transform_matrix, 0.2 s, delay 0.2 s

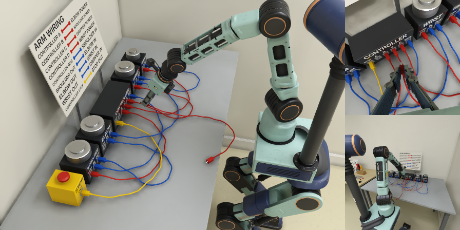R 554 6 94, 47 -14 -87, -27 -96 1, 13. Base. Camera 188 1059 1055, 17 -71 -68, -97 -24 0
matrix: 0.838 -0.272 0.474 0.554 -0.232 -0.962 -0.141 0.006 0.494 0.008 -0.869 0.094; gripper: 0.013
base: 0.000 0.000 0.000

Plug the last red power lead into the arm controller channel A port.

matrix: 0.868 -0.062 0.492 0.604 -0.055 -0.998 -0.030 0.062 0.493 -0.001 -0.870 0.067; gripper: 0.000
